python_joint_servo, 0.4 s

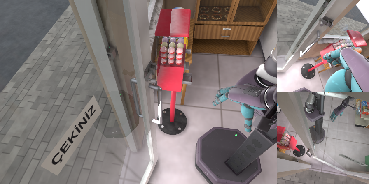R joints -100 28 24 55 -46 115 109, -24 480 1453, 0 0 -100, 100 0 0, 96, tips 15 -12 123, 21 106 124, 4 106 125, -13 107 122, -28 104 102. Torso joints 880. Camera -141 830 1971, 55 -26 -79, -55 -83 -10
arm.servo_j([-1.739, 0.485, 0.420, 0.957, -0.811, 2.003, 1.897])
arm.gripper.move(0.096)
arm.move_thumb(0.015, -0.012, 0.123)
arm.move_index(0.021, 0.106, 0.124)
arm.move_middle(0.004, 0.106, 0.125)
arm.move_ring(-0.013, 0.107, 0.122)
arm.move_little(-0.028, 0.104, 0.102)
torso.move(0.880)

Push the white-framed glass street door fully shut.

arm.servo_j([-1.693, 0.417, 0.411, 1.066, -0.802, 1.920, 1.948])
arm.gripper.move(0.080)
arm.move_thumb(0.015, -0.001, 0.124)
arm.move_index(0.021, 0.092, 0.125)
arm.move_middle(0.004, 0.094, 0.125)
arm.move_ring(-0.013, 0.095, 0.122)
arm.move_little(-0.028, 0.095, 0.107)
